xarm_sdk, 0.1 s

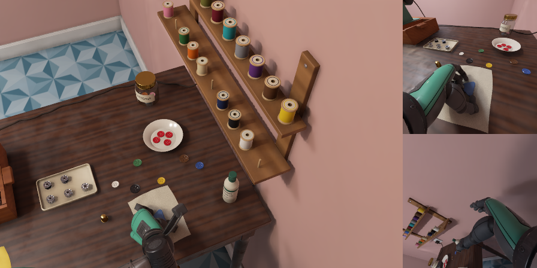R 416 39 291, 26 96 -9, 96 -26 -4, 96, tips 15 -12 123, 21 106 124, 4 106 125, -13 107 122, -28 104 102. L 338 448 2, 46 31 -83, 56 -83 0, 27, tips 16 -18 107, 16 -75 108, 6 -44 70, -10 -41 61, -22 -41 55. Camera 260 16 983, 23 53 -82, 92 -39 1
right.set_servo_cartesian([416.1, 38.6, 291.0, -155.1, -84.5, 49.9])
right.set_gripper_position(850)
right.move_thumb(14.9, -11.9, 123.1)
right.move_index(21.1, 105.6, 124.2)
right.move_middle(3.9, 106.2, 125.3)
right.move_ring(-12.6, 106.7, 121.6)
right.move_little(-28.1, 104.4, 102.2)
left.set_servo_cartesian([337.5, 447.8, 2.3, 179.9, -34.0, 34.1])
left.set_gripper_position(235)
left.move_thumb(16.4, -17.7, 107.0)
left.move_index(16.2, -75.0, 108.0)
left.move_middle(6.2, -43.5, 69.9)
left.move_ring(-9.6, -40.8, 61.4)
left.move_little(-21.9, -40.7, 55.1)

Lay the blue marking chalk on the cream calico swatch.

right.set_servo_cartesian([416.0, 38.4, 291.0, -155.0, -84.6, 49.7])
left.set_servo_cartesian([337.1, 446.9, 8.0, 179.9, -33.9, 34.1])
left.set_gripper_position(255)
left.move_thumb(16.4, -15.7, 107.0)
left.move_index(16.2, -78.0, 108.0)
left.move_middle(6.1, -43.9, 73.6)
left.move_ring(-9.6, -40.4, 64.6)
left.move_little(-21.9, -40.7, 56.8)
